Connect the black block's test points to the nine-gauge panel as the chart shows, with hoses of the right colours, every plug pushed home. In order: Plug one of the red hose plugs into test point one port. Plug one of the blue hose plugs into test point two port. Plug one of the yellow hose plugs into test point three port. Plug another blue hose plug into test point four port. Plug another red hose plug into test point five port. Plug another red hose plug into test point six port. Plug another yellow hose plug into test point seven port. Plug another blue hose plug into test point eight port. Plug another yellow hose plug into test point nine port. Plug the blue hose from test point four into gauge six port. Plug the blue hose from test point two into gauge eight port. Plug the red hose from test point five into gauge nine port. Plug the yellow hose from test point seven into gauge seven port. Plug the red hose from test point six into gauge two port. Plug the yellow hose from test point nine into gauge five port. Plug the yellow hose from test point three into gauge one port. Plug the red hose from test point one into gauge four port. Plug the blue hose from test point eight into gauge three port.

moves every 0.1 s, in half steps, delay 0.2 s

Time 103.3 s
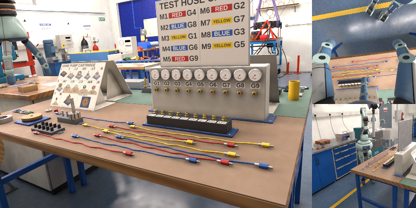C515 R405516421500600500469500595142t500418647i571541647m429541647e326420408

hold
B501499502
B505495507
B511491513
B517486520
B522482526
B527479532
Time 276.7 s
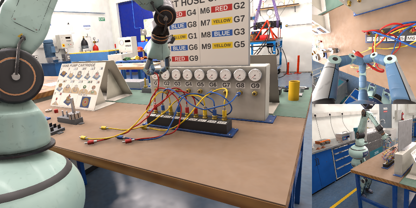C515 R501532498482583553526556421002t500491630i509501635m490501635e452432425

R602510475505538504500
R604516475506538505500
R603522477507536503500
R604528480505534503500
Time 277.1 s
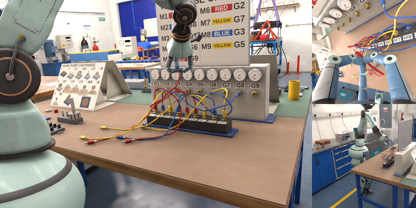C515 R523533492494580559501559419002t500491630i509501635m490501635e462437424

R604534484505534503500
R600538489505534504500
R600538489505534504500
R601538487505532503500
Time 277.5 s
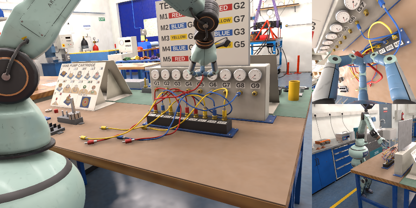C515 R546539488506578562479562425002t500491630i509501635m490501635e474446424

R603538486504530502500
R601540487504528502500
R591542494504524502500
R577544505504520500500
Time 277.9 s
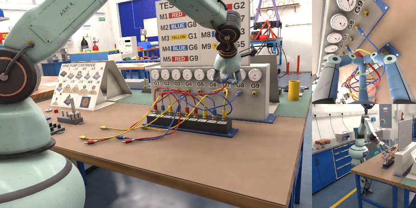C515 R569548485518577562460563434002t500491630i509501635m490501635e487459424

R559544516503516499500
R538542522502512501500
R523544526502508501500
R514544526501504498500i486496490m514496491
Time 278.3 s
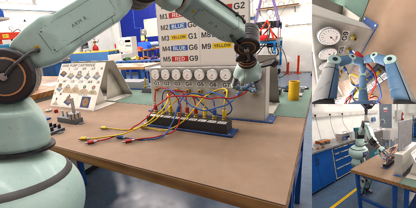C515 R585557486525575561450564441002t500491630i509501635m490501635e495472426

R509530519t500501500i488497493m512498493
R505512509501502498500
Ri488497492
Rt500502499
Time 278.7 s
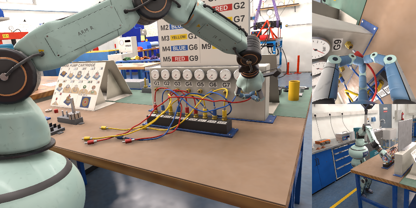C515 R588564490527575560449564443002t500491630i509501635m490501635e497478428

hold
hold
Rm512497492
hold
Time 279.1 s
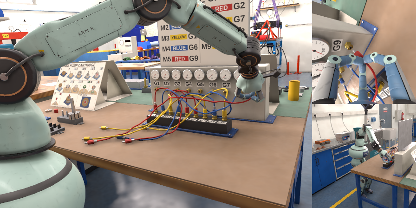C515 R588564490527575560448564443002t500491631i509501635m490501635e497478428

hold
hold
hold
hold
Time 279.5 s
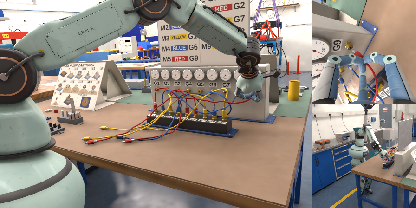C515 R588564490527575560448564443002t500491631i509501635m490501635e497478428

hold
hold
hold
hold
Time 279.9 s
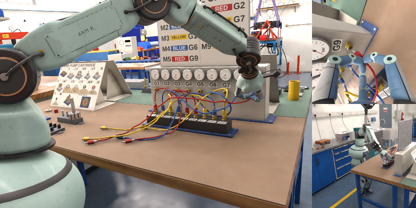C515 R588564490527575560448564443002t500491631i509501635m490501635e497478428

R503496508497496503500
R508494512490494507500
R508496512491496505500
R505500509495498502500
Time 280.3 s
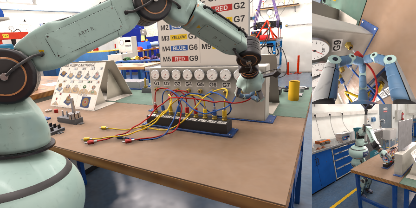C515 R588564491525576559449563441002t500491631i509501635m490501635e497481429

R503502508
R501504507
R503502508
R505500509
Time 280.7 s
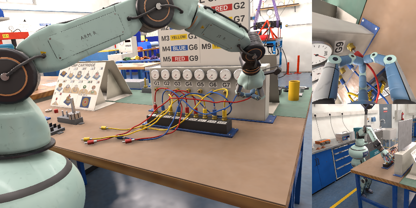C515 R589564493523579557448559438002t500491631i509501635m490501635e498484430

Ri487496491
Rt500502499i486495491m513496491
Rt500503498i485495489m514495490
Ri485494489
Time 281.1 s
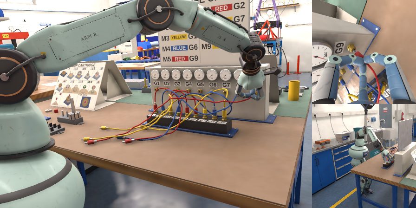C515 R589564494523579557448559438002t500492630i509502635m490502635e498484430

R502500505m515495489
R499500502
R497500497
hold
R503500497t500502499i486496491m513496491
R504500500t500501499i487496492m512497492
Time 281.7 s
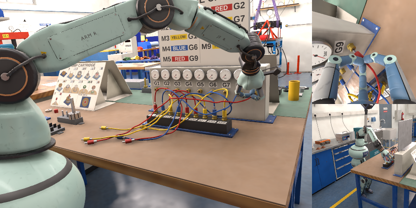C515 R589564493523579557448559438002t500491630i509501635m490502635e498483430

R505500504
R506500507
R504500506t500502499m513497492
R502500505t500503499i486496491m514496491
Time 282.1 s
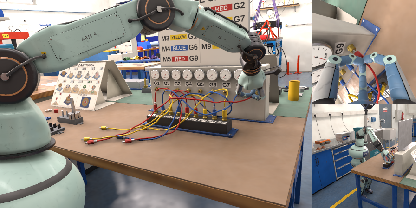C515 R590564494523579557448559438002t500491630i509501635m490501635e498485430

Rt500503498i485495489m515496490
Rt500504498m515495489
hold
R503500503
R505500509
R507502514
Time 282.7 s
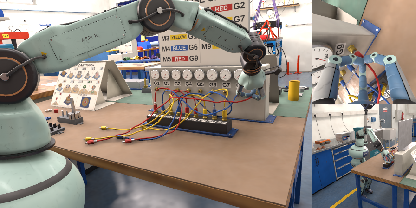C515 R590564494523579557448559438002t500492631i509502635m490502635e499486430

R509500515
R509500518500500500500
R510500520
R510502520
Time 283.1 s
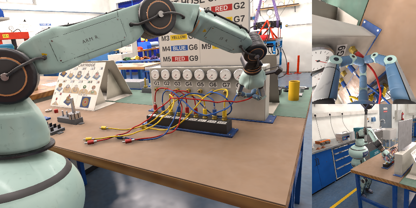C515 R591564495523579557448559438001t500493630i509503635m490503635e499489431

R509502519
R508504517
R503504508i485491489
R499504502
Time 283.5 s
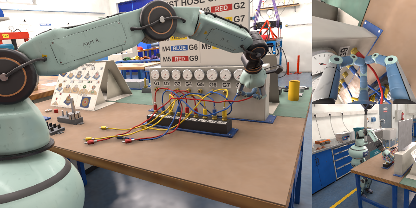C515 R592564496522579557448559438002t500494630i508505635m490505635e500491431

R499504502
hold
hold
Rm515494490
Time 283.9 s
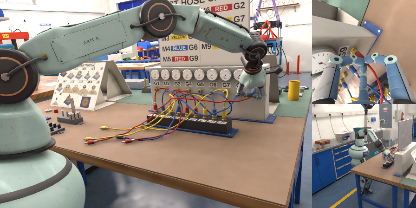C515 R591564496523579557448559438001t500493630i509503635m490503635e499489431

Rt500499499i490496492m510497492
Rt500493501i500502496m501502496
Rt500490503i506506498m495506498
R501500503t500490503i508507498m494507498
Rt500491504i507506500m494506500
Rt500496501i504502500m497503500
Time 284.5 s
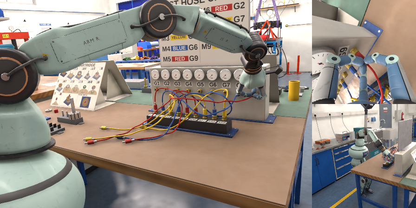C515 R591564496523579557448559438010t500486631i511506632m488506632e499489431

Rt500499500m499500500
Rt500501500
Ri499500500
R499496497t500501500
R493478490
R486456483
